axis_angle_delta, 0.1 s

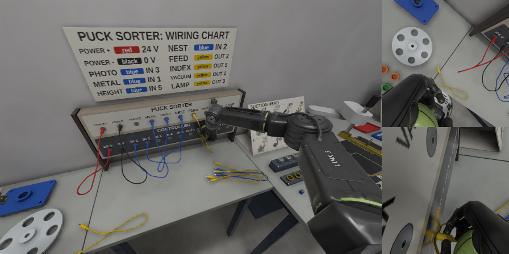R 643 -248 132, 52 52 -68, -7 -77 -64, 0, tips 15 35 106, 19 56 108, 6 45 63, -10 43 56, -22 42 51. L 347 299 327, -4 -87 -49, -37 -44 82, 14, tips 17 -26 106, 17 -68 108, 7 -44 74, -10 -40 66, -21 -39 59. Base. Head -17 36. Camera 103 -25 609, 77 -24 -59, -29 -96 0

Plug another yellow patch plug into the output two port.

right position: 0.9 0.1 0.2; rotation: 0.12 -0.99 0.04 0.5; gripper: 0.0; thumb: 0.5 1.7 -1.0; index: 0.3 -1.7 -1.1; middle: 0.0 0.0 0.0; ring: 0.0 -0.1 0.0; little: 0.0 0.0 0.0
left position: 0.1 0.0 0.0; rotation: 0.39 0.92 -0.07 0.1; thumb: 0.0 0.0 -0.1; index: 0.0 0.0 0.0; middle: 0.0 0.0 0.0; ring: 0.0 0.0 -0.1; little: 0.0 0.0 0.0
base: 0.0 0.0 0.0
